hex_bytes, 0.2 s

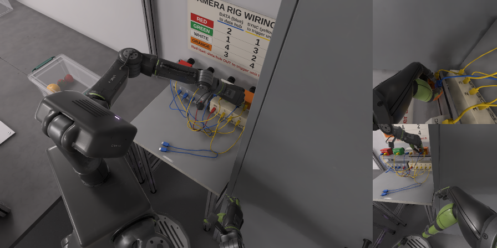R 99 949 309, -44 78 45, 71 0 70, 96, tips 15 -12 123, 21 106 124, 4 106 125, -13 107 122, -28 104 102. L 221 907 763, 41 81 41, -81 12 57, 3, tips 17 -35 123, 17 -60 124, 7 -45 62, -11 -43 56, -22 -42 51. Base. Camera 1085, -1 81 58, 100 1 0

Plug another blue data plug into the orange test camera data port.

8008008008008008000008008008008008008008008008008008008008008008008018018047FE7FF7F6FFF800800800800800800800800800800800800800800800800800800
